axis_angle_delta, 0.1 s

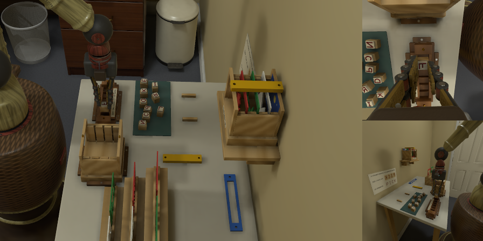R 335 80 893, 0 -1 -100, -99 -17 0, 18. Camera 628 -911 1979, -3 66 -75, 99 12 6

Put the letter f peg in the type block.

position: -0.1 0.0 -1.0; rotation: -0.03 0.07 -1.00 1.6; gripper: 1.4
